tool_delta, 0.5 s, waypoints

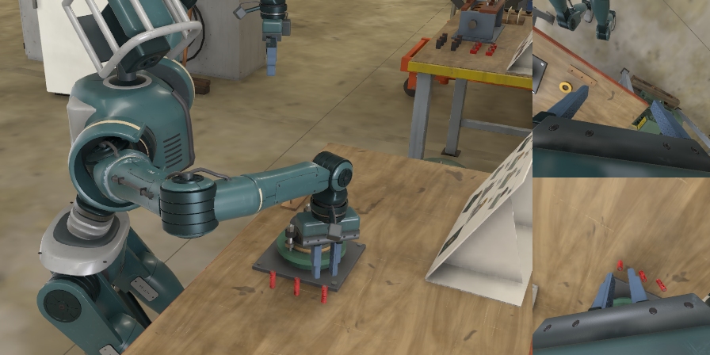R 126 746 1134, 0 100 0, -96 0 -27, 24. L 24 527 1747, 0 100 0, 4 0 100, 110. Base. Camera 822, 1 44 90, 100 -2 0

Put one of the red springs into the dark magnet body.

R505497535500500501500 L500500500
